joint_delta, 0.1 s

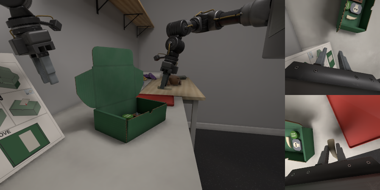R joints 94 36 -107 113 -63 -11 -21, 516 -202 918, 19 16 -97, 10 -99 -14, 23. L joints 104 20 -131 51 -63 48 -152, 663 285 996, -7 -26 -96, -99 16 3, 36. Torso joints 757. Base. Camera 226 539 1052, 47 -85 -22, -87 -49 1

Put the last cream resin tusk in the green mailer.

R500435507534489475628494 L499500499498501501499500 B500500500
